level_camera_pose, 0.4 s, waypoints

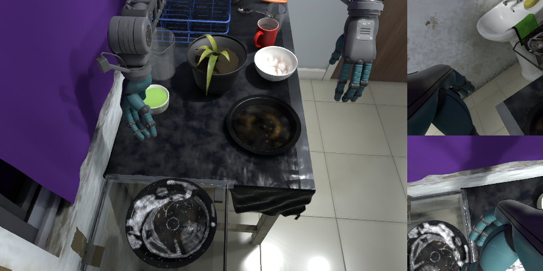R -130 580 399, 42 62 -66, -55 75 36, 36, tips 15 21 125, 24 72 125, 6 72 125, -10 40 66. L 314 498 499, 0 100 0, 9 0 100, 96, tips 15 12 123, 21 -106 124, 4 -106 125, -13 -107 122. Camera 777, 0 83 56, 100 -1 0
R467645350542562434445575536036t500500500i500500500m500500500r500500500 L578625375500600500509500600096t500500500i500500500m500500500r500500500

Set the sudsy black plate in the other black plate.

R470649346524556421484583554036t500500499i500500501 L578624375
